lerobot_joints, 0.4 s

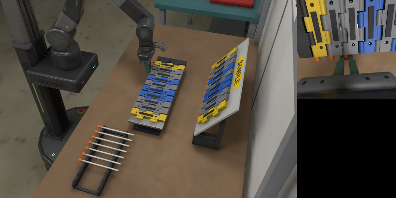R joints -10 34 100 -1 43 10, 502 6 72, 5 0 -100, 0 -100 0, 12. Torso joints 480. Base. Camera 862 -1085 1009, -22 67 -70, 95 30 -1
{"j1.pos": -9.5, "j2.pos": 34.4, "j3.pos": 100.0, "j4.pos": -0.7, "j5.pos": 42.7, "j6.pos": 10.1, "grip.pos": 11, "t1.pos": 480.0, "forward.pos": 0.0, "left.pos": 0.0, "turn_left.pos": 0.0}

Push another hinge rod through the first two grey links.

{"j1.pos": -9.4, "j2.pos": 34.9, "j3.pos": 99.3, "j4.pos": -0.8, "j5.pos": 42.7, "j6.pos": 10.1, "grip.pos": 23, "t1.pos": 480.0, "forward.pos": 0.1, "left.pos": 0.2, "turn_left.pos": 0.0}
